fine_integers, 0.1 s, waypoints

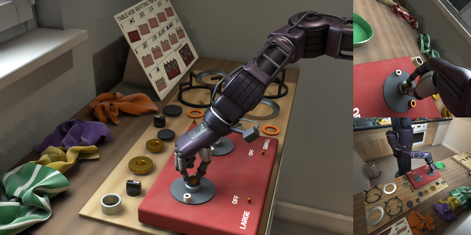R 493 187 89, 0 0 -100, 76 65 0, 3, tips 10 27 105, 17 47 106, 5 38 58, -8 35 52, -18 34 47. Base. Camera 201 756 586, 44 -76 -49, -87 -50 0
49322,18667,8931,-13138,-28528,73,312,955,2680,10467,1675,4665,10564,549,3840,5816,-813,3499,5168,-1819,3392,4699,0,0,0

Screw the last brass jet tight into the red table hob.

49315,18664,8989,-13142,-28473,-29,68,1690,4052,9969,1594,3457,10077,549,3833,5728,-816,3497,5129,-1764,3403,4591,-13,53,4
